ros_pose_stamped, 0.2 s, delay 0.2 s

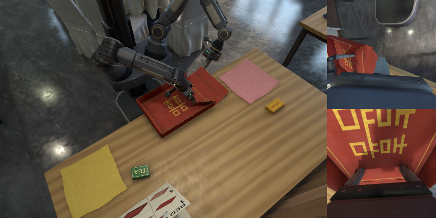R 511 80 797, 1 34 -94, -100 2 0, 104. L 411 274 817, -1 -56 -83, 2 83 -56, 0. Base. Camera 1035 -358 1706, -49 25 -83, 56 83 -8
right_pose: {position: {x: 0.5106, y: 0.0799, z: 0.7974}, orientation: {x: -0.689, y: 0.704, z: 0.121, w: 0.125}}
right_gripper: {position: 0.1037}
left_pose: {position: {x: 0.4107, y: 0.2742, z: 0.8165}, orientation: {x: -0.012, y: -0.956, z: 0.292, w: 0.002}}
left_gripper: {position: 0.0000}
base: {forward: 0.0000, left: 0.0000, turn_left: 0.000}

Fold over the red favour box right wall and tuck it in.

right_pose: {position: {x: 0.5101, y: 0.0804, z: 0.7885}, orientation: {x: -0.688, y: 0.705, z: 0.120, w: 0.124}}
right_gripper: {position: 0.1039}
left_pose: {position: {x: 0.4102, y: 0.2518, z: 0.8482}, orientation: {x: -0.013, y: -0.956, z: 0.294, w: 0.003}}
left_gripper: {position: 0.0044}
base: {forward: 0.0000, left: 0.0001, turn_left: 0.000}
